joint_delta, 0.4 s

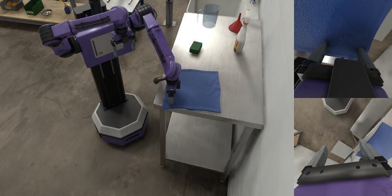R joints 140 16 82 93 99 116 -143, 358 21 1165, 0 0 -100, 0 100 0, 94. L joints 136 -11 -2 80 29 -65 71, 581 183 918, 0 1 -100, 80 -60 0, 94. Torso joints 693. Camera 1306 -314 1951, -58 27 -77, 48 88 -5

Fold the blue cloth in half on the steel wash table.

R449478518492525420699500 L543521507495498441523500
